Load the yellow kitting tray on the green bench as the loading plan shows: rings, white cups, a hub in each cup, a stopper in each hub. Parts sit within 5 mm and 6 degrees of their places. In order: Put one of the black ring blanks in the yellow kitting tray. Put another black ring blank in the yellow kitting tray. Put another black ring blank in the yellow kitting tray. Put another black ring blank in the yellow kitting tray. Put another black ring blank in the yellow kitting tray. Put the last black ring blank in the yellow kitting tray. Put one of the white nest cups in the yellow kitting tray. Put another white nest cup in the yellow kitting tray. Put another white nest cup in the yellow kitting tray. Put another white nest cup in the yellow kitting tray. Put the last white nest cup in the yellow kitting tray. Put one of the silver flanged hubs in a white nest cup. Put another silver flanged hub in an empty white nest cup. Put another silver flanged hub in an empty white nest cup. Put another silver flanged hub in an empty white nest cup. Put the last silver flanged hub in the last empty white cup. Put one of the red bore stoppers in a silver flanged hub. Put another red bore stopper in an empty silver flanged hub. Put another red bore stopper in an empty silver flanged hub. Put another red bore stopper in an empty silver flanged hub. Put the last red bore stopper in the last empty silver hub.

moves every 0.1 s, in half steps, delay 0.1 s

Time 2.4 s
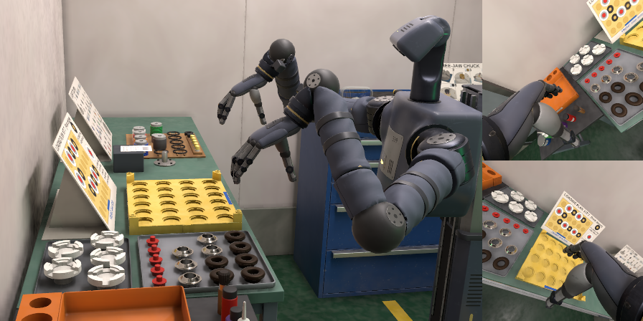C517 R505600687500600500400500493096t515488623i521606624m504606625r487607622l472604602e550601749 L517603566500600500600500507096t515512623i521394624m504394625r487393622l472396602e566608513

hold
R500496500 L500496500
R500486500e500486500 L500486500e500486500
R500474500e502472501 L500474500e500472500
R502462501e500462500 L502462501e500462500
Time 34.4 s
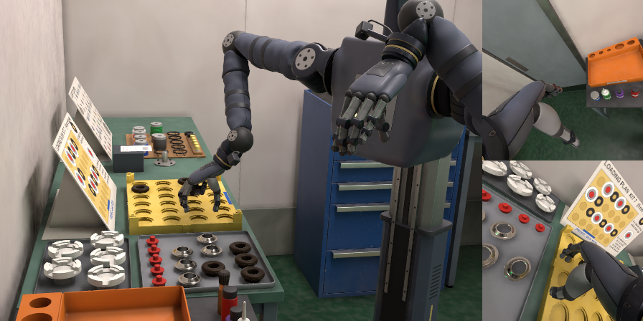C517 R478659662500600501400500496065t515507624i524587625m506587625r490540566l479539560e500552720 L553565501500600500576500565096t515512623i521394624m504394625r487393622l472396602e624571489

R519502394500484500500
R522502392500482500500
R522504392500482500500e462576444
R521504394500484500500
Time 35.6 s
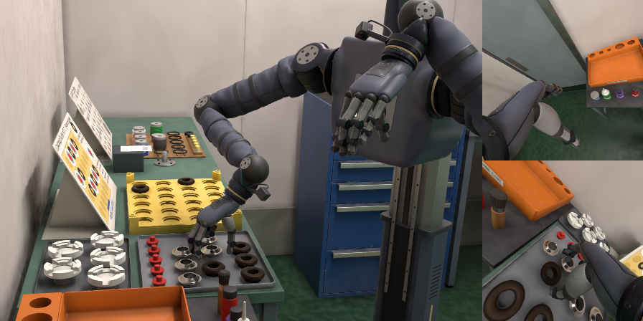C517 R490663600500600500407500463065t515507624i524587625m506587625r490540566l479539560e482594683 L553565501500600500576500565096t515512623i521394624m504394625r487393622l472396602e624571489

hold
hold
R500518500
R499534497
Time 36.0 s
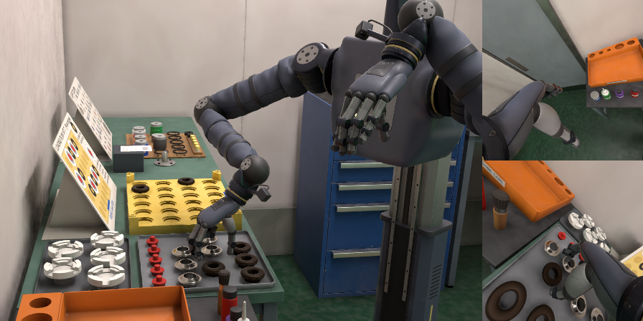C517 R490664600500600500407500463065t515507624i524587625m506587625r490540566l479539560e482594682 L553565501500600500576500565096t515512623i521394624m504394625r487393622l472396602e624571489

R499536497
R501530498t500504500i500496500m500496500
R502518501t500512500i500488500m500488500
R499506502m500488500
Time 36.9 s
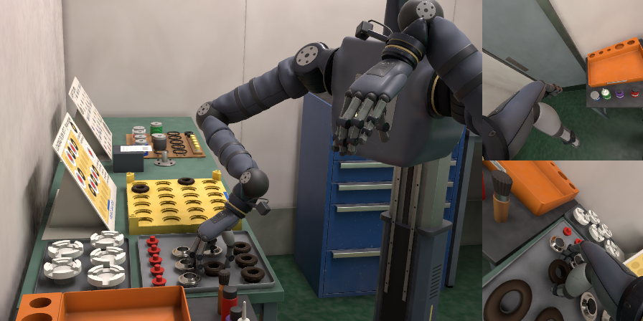C517 R490671600500600500407500463053t515513625i523581626m506582625r490540564l479539558e484598681 L553565501500600500576500565096t515512623i521394624m504394625r487393622l472396602e624571489

R500496500t500514498i500491499r500500497l501501498
R500482500r500500497l500500498
R498468506r500500497l500500498
R492458529499502502500r500500497l500500498
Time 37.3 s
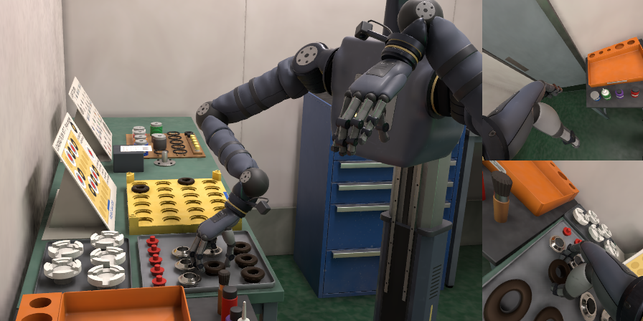C517 R490670600500600500407500463052t515513624i524580625m506581625r491540561l479540555e484597681 L553565501500600500576500565096t515512623i521394624m504394625r487393622l472396602e624571489

R490456556500506500500
R487462581500508500500r499501498l500501498
R482472596500510500500
R480482602500510500500
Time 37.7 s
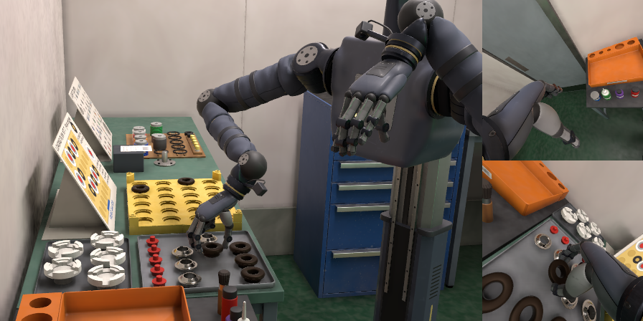C517 R488662611500600500406500466052t515513624i524580625m506581625r490540558l479540553e484589692 L553565501500600500576500565096t515512623i521394624m504394625r487393622l472396602e624571489

R480486602500510500500r500501499l500501499
R482488603500510500500
R482490603500510500500
R480492602501510498500r500501499
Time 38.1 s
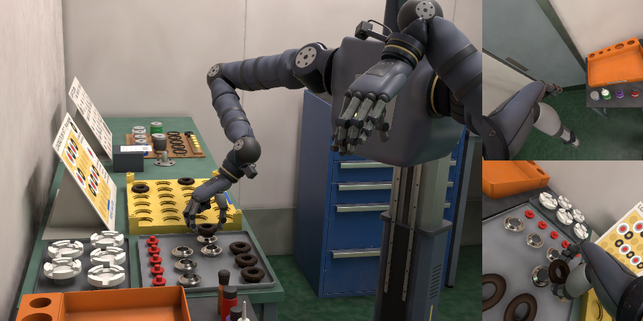C517 R483658633500600500404500473052t515513624i524580625m506581625r490541557l478541552e491572710 L553565501500600500576500565096t515512623i521394624m504394625r487393622l472396602e624571489

R480494602501510498500
R479496604500510500500
R479496604500510500500e544430531
R480496602502510501500e541438525
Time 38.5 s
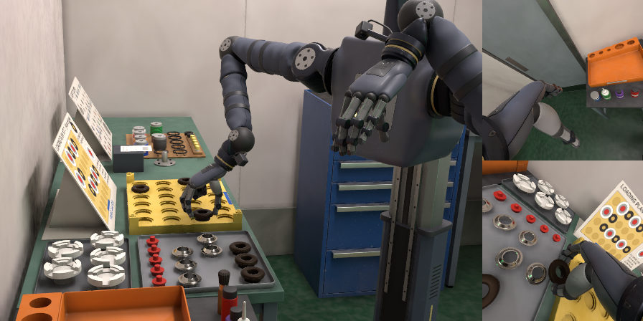C517 R479657656500600500402500481052t515513624i524580625m506581625r490542556l478542551e499554720 L553565501500600500576500565096t515512623i521394624m504394625r487393622l472396602e624571489

R480498602502510501500
R481500605500510500500
R480500602500510500500
R480500602500510500500
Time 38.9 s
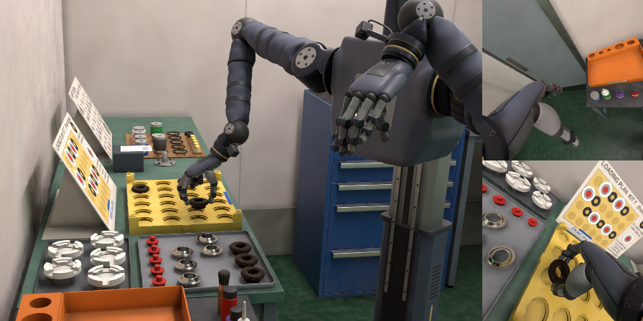C517 R475657679500600500401500488052t515513624i524580625m506581625r490542556l478542551e507541724 L553565501500600500576500565096t515512623i521394624m504394625r487393622l472396602e624571489

R482502603500510500500
R482504603502510501500
R480504602502510501500
R480506598500510500500
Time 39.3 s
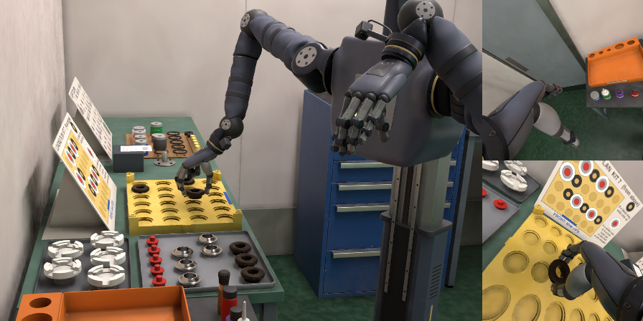C517 R471658702500600500400500496052t515513624i524580625m506581625r490542556l478542551e514536726 L553565501500600500576500565096t515512623i521394624m504394625r487393622l472396602e624571489

R483508590500510500500
R488512571502508501500e531522519
R492512553e531528519
R496506526500502500500e517520511
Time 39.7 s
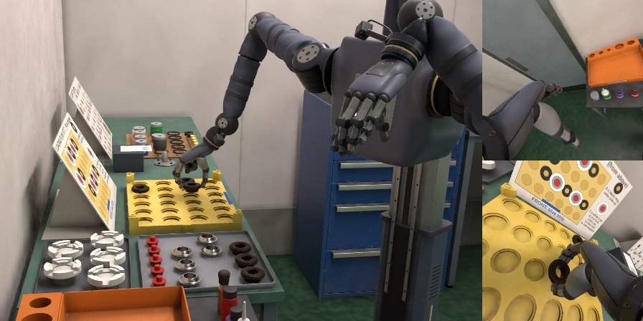C517 R467661721500600500400500503052t515513624i524580625m506581625r490542556l478542551e520539730 L553565501500600500576500565096t515512623i521394624m504394625r487393622l472396602e624571489

R499500508e503508503
Re498500499
hold
R501498498
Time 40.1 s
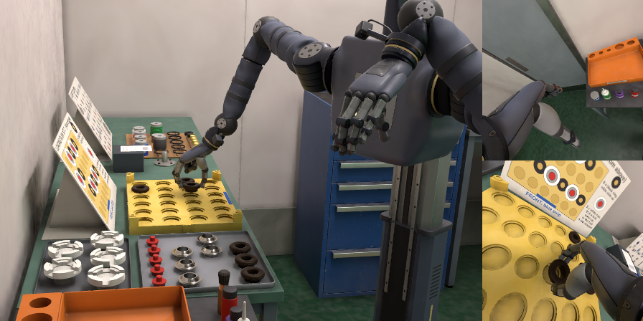C517 R466662724501600500400501503052t515513624i524580625m506581625r490542556l478542551e523541732 L553565501500600500576500565096t515512623i521394624m504394625r487393622l472396602e624571489

hold
hold
R497508497504500500500
R498520495509500499500
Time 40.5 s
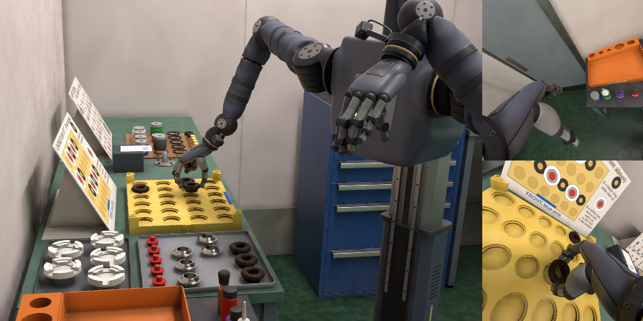C517 R466662724500600501400500504052t515513624i524580625m506581625r490542556l478542551e522541732 L553565501500600500576500565096t515512623i521394624m504394625r487393622l472396602e624571489

R500524496507500499500
R501520498
R500514500
R502508501t501511499i499495500m500494499r500501500
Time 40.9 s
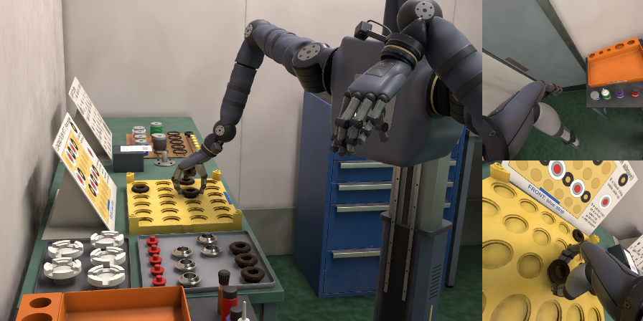C517 R466667724501600504400501504052t515513624i524580625m506581625r490542556l478542551e516544730 L553565501500600500576500565096t515512623i521394624m504394625r487393622l472396602e624571489

Rt500504500i500498500m500498500r500501500
Rt500499500i500501500m500501500r500499500
R498492499t500498500i500502500m500502500r500499500
R500486500t500497500i500503500m500503500
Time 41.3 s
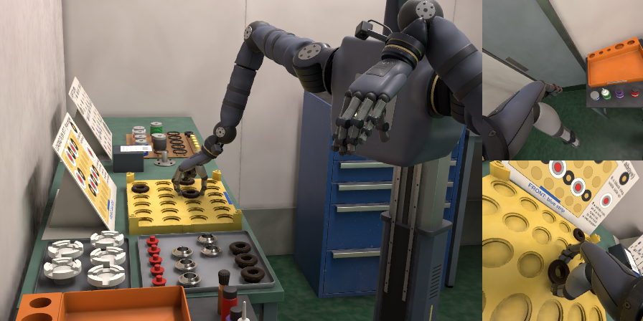C517 R466668724501600504400501504055t515511624i524581625m506582626r490542556l478542551e516545729 L553565501500600500576500565096t515512623i521394624m504394625r487393622l472396602e624571489

R502476501t500497500i500504500m500504500
R504466495500498500500t500497500r500499502l500499501
R515468467500488500500r500497503l500498504
R527478438500478500500t500498500i500502500m500501500r500499506l500499503
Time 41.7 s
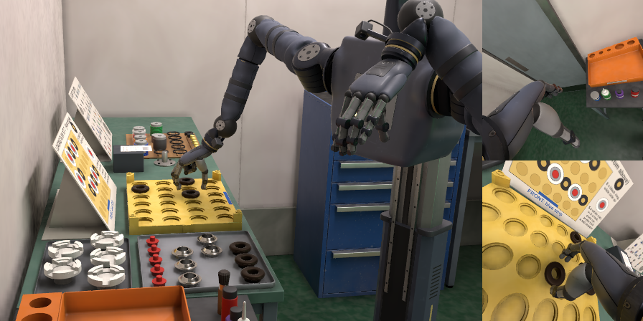C517 R467662723501600505400501502062t515508624i524585625m506586626r490541557l478541552e518541730 L553565501500600500576500565096t515512623i521394624m504394625r487393622l472396602e624571489

R535486419498472499500r500500504l501499506
R539490410498470499500i499501500r500500503e492488493
R540494406498470499500r500500502
R540496406498468499500r500500502
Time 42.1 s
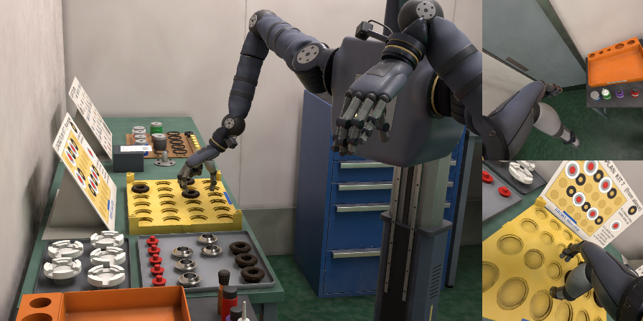C517 R475659704500600504402501481065t515507624i524586625m506587626r490540563l479539558e519537729 L553565501500600500576500565096t515512623i521394624m504394625r487393622l472396602e624571489

R539496408498468499500r500500502l500500501
R541498409498468499500r500500502
R542498407498468499500
R540498406498468499500r500500501
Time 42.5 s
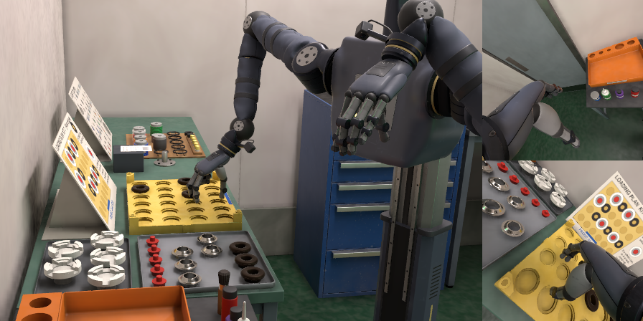C517 R483658684500600503409501458065t515507624i523586625m506587626r490540565l479539559e515538727 L553565501500600500576500565096t515512623i521394624m504394625r487393622l472396602e624571489

R539500408496470498500
R539502408496470498500
R539502408498468499500
R541502409498468499500
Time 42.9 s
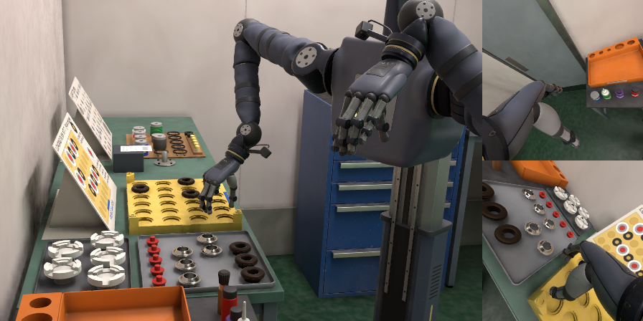C517 R492658663500600502422501437065t515507624i523586625m506587626r490540566l479539559e508543725 L553565501500600500576500565096t515512623i521394624m504394625r487393622l472396602e624571489

R539504408498468499500
R539506408498468499500
R538508412498470499500
R535512419498474499500
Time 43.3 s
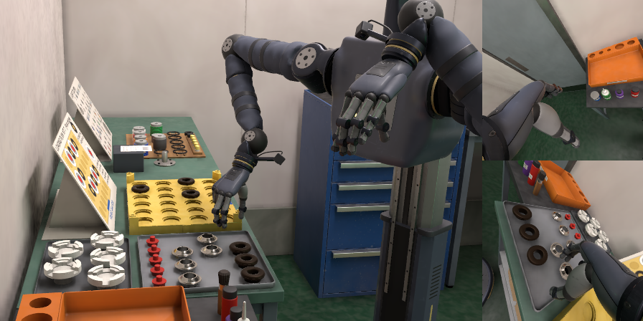C517 R501659643500600501439500420065t515507624i523586625m506587626r490540566l479539559e500555720 L553565501500600500576500565096t515512623i521394624m504394625r487393622l472396602e624571489

R527518438498480499500
R519520458500486500500
R509512478500492500500
hold
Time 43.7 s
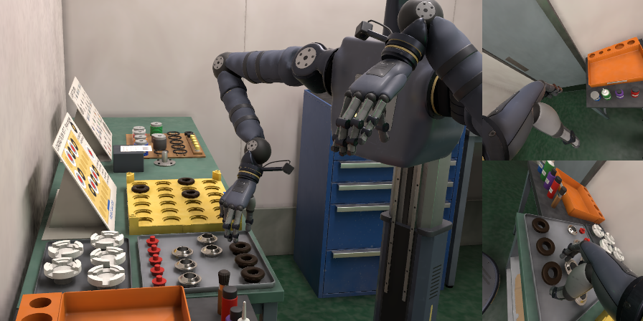C517 R506663631500600501451501413065t515507624i523586625m506587626r490540566l479539559e494567714 L553565501500600500576500565096t515512623i521394624m504394625r487393622l472396602e624571489

hold
hold
R500518500
R500536500
R500536500
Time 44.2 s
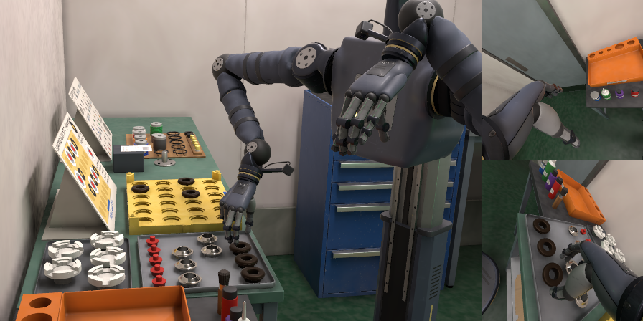C517 R506665631500600500451500413065t515507624i523586625m506587626r490540566l479539559e493569713 L553565501500600500576500565096t515512623i521394624m504394625r487393622l472396602e624571489

R502528501t500504500i500495500m500496500
R502518501t500512500i500488500m500488500
R500508500t500502500i500499500m500499500
Rt500505500i500499500m500499499r500500499l500500499
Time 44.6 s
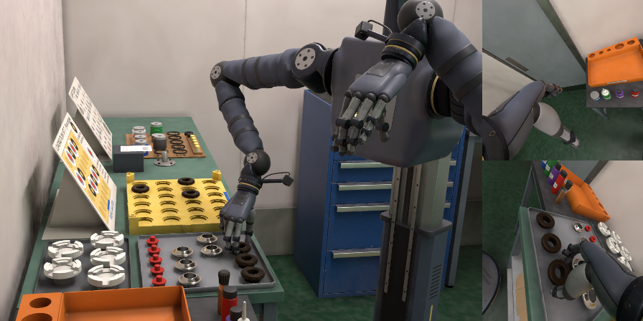C517 R506671631500600500451500413056t515511624i523581625m506582626r490540566l479539559e492574711 L553565501500600500576500565096t515512623i521394624m504394625r487393622l472396602e624571489

Rt501510499i500497500m500497499r500500497l500500497
Rt501515499i500493500m500494499l501500497
Rm500494499r500500497
Rt501515498i499491499m500492498r500500497l501501498
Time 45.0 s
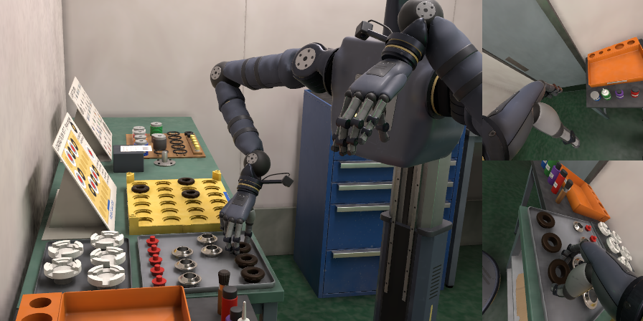C517 R506671631500600500451500413053t515513624i524581626m506581625r491540563l479539557e492574711 L553565501500600500576500565096t515512623i521394624m504394625r487393622l472396602e624571489

R500498500m500492499l500500498
R500484500r500500497l500500498
R497470503l500500498
R479466520499508502500r500501497l500501498
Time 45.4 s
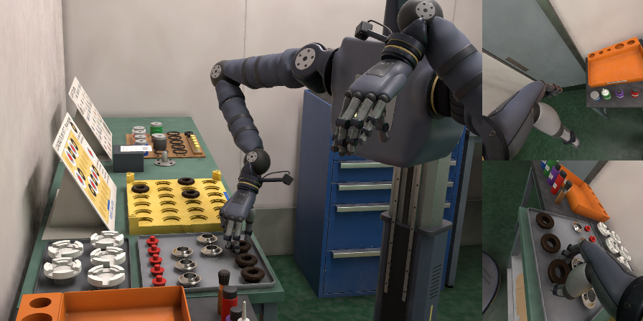C517 R506669631500600500451500413053t515513624i524580625m506581625r491540560l479540554e492573711 L553565501500600500576500565096t515512623i521394624m504394625r487393622l472396602e624571489

R458468539497516501500
R440476558498522499500
R428484566500526500500r499501499l500501498
R424488571500526500500
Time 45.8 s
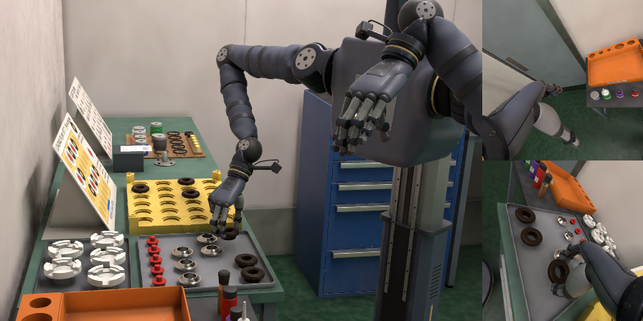C517 R496663641500600499440500420053t515513624i524580625m506580625r491541557l479541552e496562717 L553565501500600500576500565096t515512623i521394624m504394625r487393622l472396602e624571489

R424490571500526500500
R425492569500528500500r500502499
R425492569500528500500
R424492571502528501500e521476513
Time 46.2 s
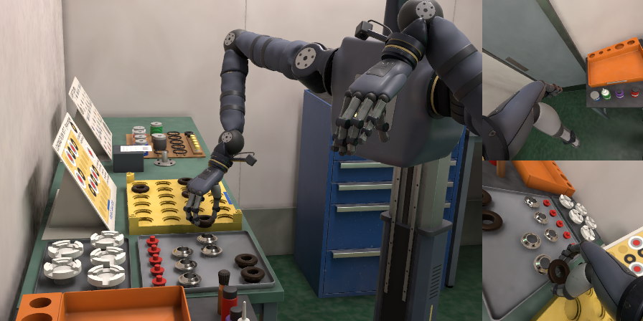C517 R479662656500600499425500434053t515513624i524580625m506580625r490542556l478541551e501551721 L553565501500600500576500565096t515512623i521394624m504394625r487393622l472396602e624571489

R424492571502528501500e521484513
R426494569500528500500
R426494571500526500500
R425494569499526502500
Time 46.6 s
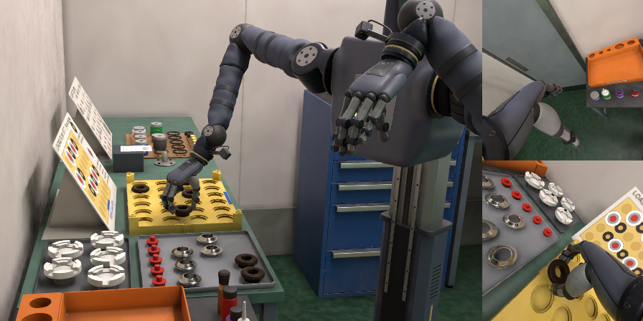C517 R462661672500600500413500451053t515513624i524580625m506580625r490543556l478541551e505547723 L553565501500600500576500565096t515512623i521394624m504394625r487393622l472396602e624571489

R425494569501528503500
R424496571502528501500
R426498569500526500500
R428498566500526500500
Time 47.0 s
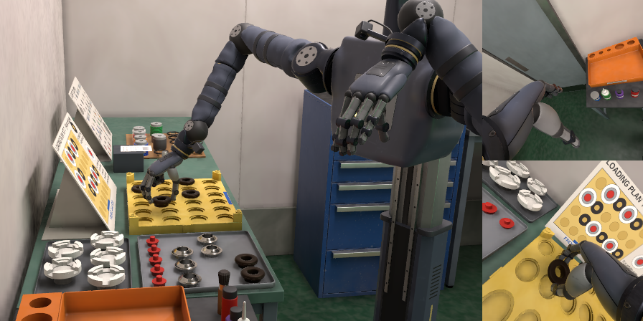C517 R445660687500600500405500470053t515513624i524580625m506580625r490543556l478541551e505546723 L553565501500600500576500565096t515512623i521394624m504394625r487393622l472396602e624571489

R435500560502524501500
R448506548502520501500
R462508534500514500500
R480504518
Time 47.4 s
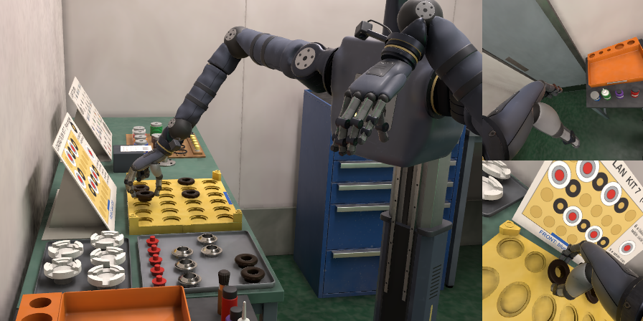C517 R433661699500600499401500486053t515513624i524580625m506580625r490543556l478541551e501549721 L553565501500600500576500565096t515512623i521394624m504394625r487393622l472396602e624571489

R495500507501502503500
hold
hold
R501508498
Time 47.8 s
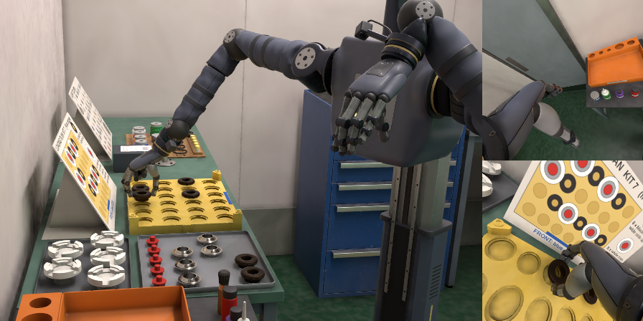C517 R431662701499600500401499488053t515513624i524580625m506580625r490543556l478541551e501550721 L553565501500600500576500565096t515512623i521394624m504394625r487393622l472396602e624571489

R501518498
R501520498
R500518500
R501514498501500498500
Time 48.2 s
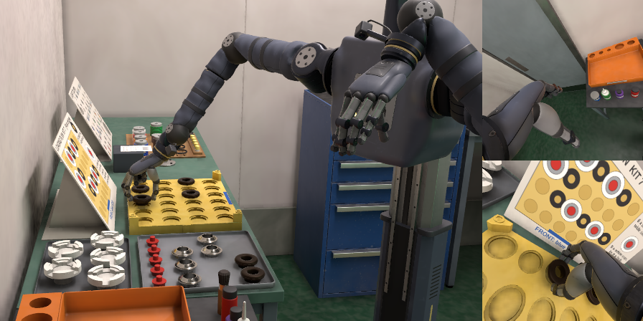C517 R431666701499600500401499488053t515513624i524580625m506580625r490543556l478541551e500553720 L553565501500600500576500565096t515512623i521394624m504394625r487393622l472396602e624571489

R500508500t500511499i500494500m500495499
Rt500504500i500498500m500498500
R502498501t500499500i500501500m500501500
R503492499t500498500i500502500m500502500
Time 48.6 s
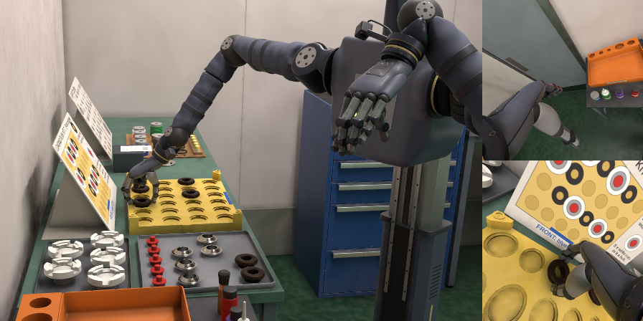C517 R431668701500600500401500488054t515512625i524581626m506581626r490543556l478541551e499555719 L553565501500600500576500565096t515512623i521394624m504394625r487393622l472396602e624571489

R503486499t500497500i500503500m500503500
R502476501t500496500i500504500m500504500
R504466495r500499504l500500502
R527470472500490500500l500499503
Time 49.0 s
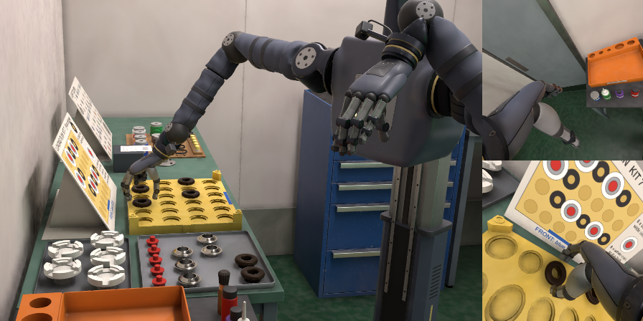C517 R431663701500600500401500488062t515508625i524585626m506585626r490543556l478541551e500552720 L553565501500600500576500565096t515512623i521394624m504394625r487393622l472396602e624571489

R550480447500480500500i500501500m500502500r500497504l501498506
R563488431500476500500r500499505l500499503
R569492425500474500500r500499505
R571496421498474499500r500500504l500500502
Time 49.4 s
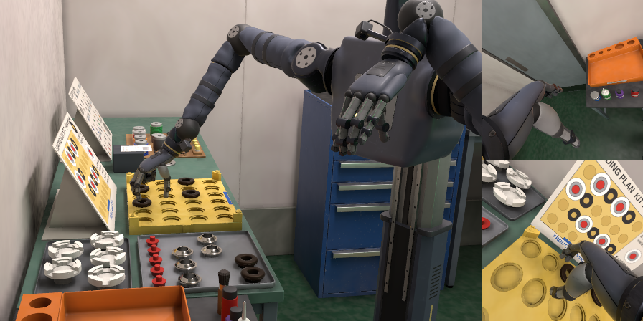C517 R442659688500600500404500473064t515507624i524586626m506587626r490540562l478540556e503547722 L553565501500600500576500565096t515512623i521394624m504394625r487393622l472396602e624571489

R571498421498474499500
R571500421500472500500r500500501
R570500423500472500500r500500501l500500502
R571500421498474499500
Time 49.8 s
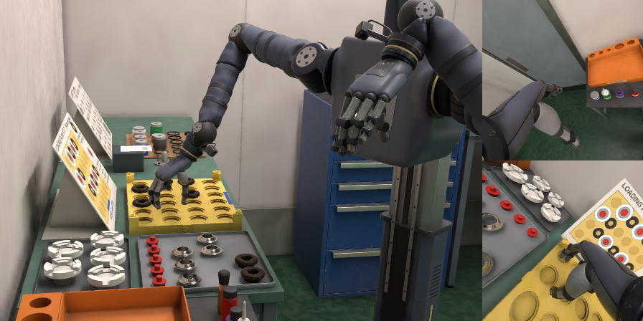C517 R457659671499600500411500454065t515507624i524586626m506587626r490540565l478540558e504546723 L553565501500600500576500565096t515512623i521394624m504394625r487393622l472396602e624571489

R571500421499474497500
R570500423501472498500l501499501
R570502423500472500500
R571502421500474500500
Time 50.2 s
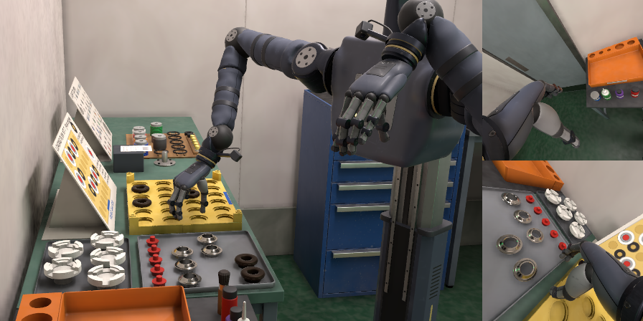C517 R473659653500600500422500437065t515507624i524586626m506587626r490540566l479539560e502549721 L553565501500600500576500565096t515512623i521394624m504394625r487393622l472396602e624571489

R571502421500474500500
R573504422498472499500
R573504422498472499500
R570504423500474500500
